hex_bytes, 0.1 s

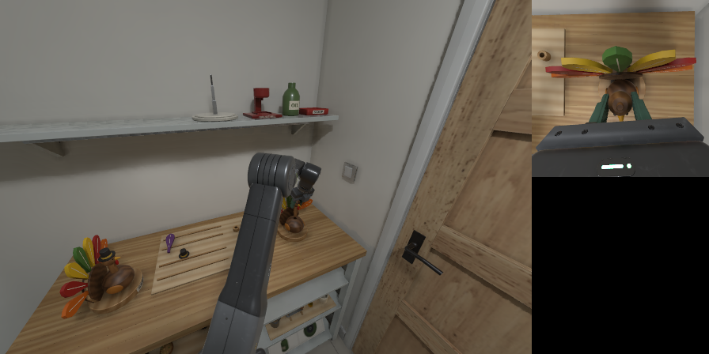R 156 516 771, -17 93 33, 89 0 46, 38. Base. Camera 1569, 0 42 91, 100 0 0

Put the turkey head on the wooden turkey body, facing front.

7F78098217ED803804B4B800800800
